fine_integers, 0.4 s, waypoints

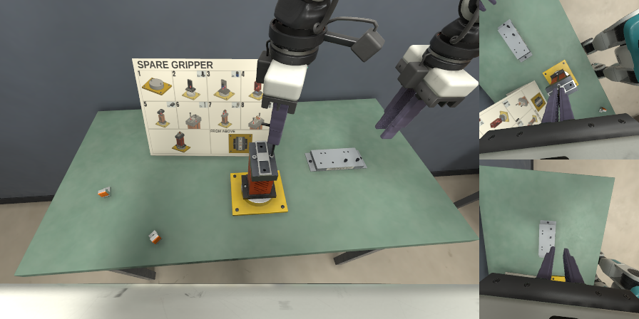R 481 -351 1011, 0 0 -100, -100 0 0, 22. L 418 -72 1055, 0 0 -100, -95 31 0, 4. Base. Head 0 54. Camera 143 0 1358, 58 0 -81, 0 -100 0
48130,-35069,101116,22210,-22175,4,2158,41826,-7192,105534,18454,-25424,62,439,0,0,0,10,9490

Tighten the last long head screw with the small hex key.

48154,-35047,101135,22210,-22175,5,2158,41843,-7364,105137,18219,-25589,67,0,7,11,5,21,9473
